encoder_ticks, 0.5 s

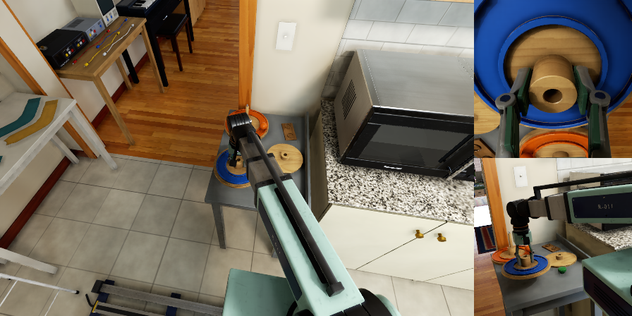R joints -27 83 71 80 0 -83 27, 593 271 104, 0 0 -100, 0 100 0, 43. Torso joints 693. Camera 28 182 894, 59 10 -80, 17 -99 0
1745,2995,71,80,2045,1102,2352,43,693

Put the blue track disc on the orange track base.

1771,3057,95,104,2045,1041,2326,24,693
